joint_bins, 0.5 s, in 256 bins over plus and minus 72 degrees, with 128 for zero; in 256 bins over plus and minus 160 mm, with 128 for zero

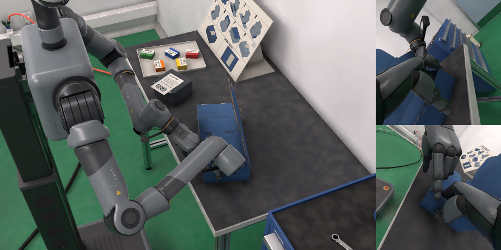R joints 2 44 -17 111 72 -72 -52, 458 -220 37, 1 0 -100, 24 97 0, 4, tips 17 39 122, 25 59 124, 6 59 124, -14 59 120. L joints 33 27 -83 107 -17 -44 48, 408 -155 66, 39 -17 -91, -42 85 -33, 74, tips 17 13 122, 30 -111 121, 6 -44 75, -13 -40 67. Torso joints 763. Base. Camera 51 -1138 1271, 22 67 -70, 94 -33 -2

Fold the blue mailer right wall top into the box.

128 128 128 128 128 128 128 0 128 128 128 128 128 128 128 128 128 128 128 128 127 128 128 127 126 130 129 156 128 128 128 127 133 129 128 128 128 128 128 128 128 128 128 128
